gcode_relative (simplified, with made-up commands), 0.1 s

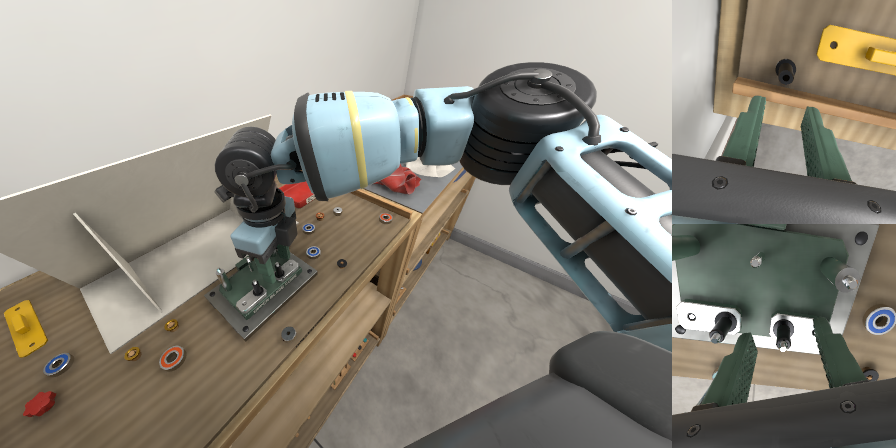R 509 -19 937, 0 0 -100, 79 -61 0, 49. L 622 519 948, 0 0 -100, -85 -53 0, 32. Base. Camera 203 -27 1291, 71 -25 -66, -33 -94 0

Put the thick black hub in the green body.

T1 G91 G1 X4.7 Y-3.3 Z8.6 A3.4 B-2.5 C4.4 S48.6
T2 G91 G1 X3.3 Y-4.2 Z-5.1 A-0.1 B0.0 C0.5 S31.7
